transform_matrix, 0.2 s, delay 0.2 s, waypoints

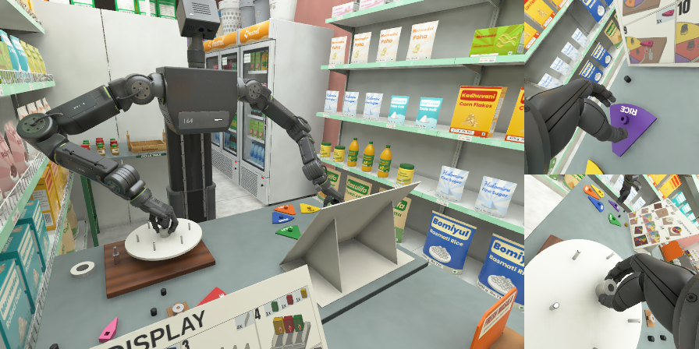R 314 -210 94, 1 0 -100, 37 93 0, 22, tips 15 22 104, 20 56 105, 6 56 105, -9 36 47, -18 35 43. L 401 441 48, -1 0 -100, -50 -86 0, 50, tips 13 -8 104, 20 -71 105, 5 -70 106, -8 -33 55, -18 -33 50. Base. Camera 1103 -332 540, -81 49 -32, 51 86 3
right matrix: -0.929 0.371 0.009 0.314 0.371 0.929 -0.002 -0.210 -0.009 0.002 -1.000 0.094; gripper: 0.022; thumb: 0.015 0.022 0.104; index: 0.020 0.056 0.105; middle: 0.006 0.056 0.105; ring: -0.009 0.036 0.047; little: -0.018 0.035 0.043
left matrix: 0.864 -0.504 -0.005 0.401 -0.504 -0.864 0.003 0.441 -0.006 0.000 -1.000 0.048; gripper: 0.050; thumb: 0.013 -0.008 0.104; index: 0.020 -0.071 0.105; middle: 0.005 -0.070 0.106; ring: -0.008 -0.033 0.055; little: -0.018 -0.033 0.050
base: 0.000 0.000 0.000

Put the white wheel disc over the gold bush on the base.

right matrix: -0.933 0.360 0.004 0.314 0.360 0.933 0.003 -0.209 -0.003 0.005 -1.000 0.092; gripper: 0.007; thumb: 0.016 0.038 0.099; index: 0.019 0.047 0.102; middle: 0.005 0.049 0.102; ring: -0.008 0.034 0.048; little: -0.018 0.034 0.043
left matrix: 0.860 -0.510 -0.005 0.401 -0.510 -0.860 0.003 0.440 -0.006 0.000 -1.000 0.048; middle: 0.005 -0.071 0.106; ring: -0.008 -0.034 0.055; little: -0.017 -0.033 0.049
base: 0.000 -0.001 0.000
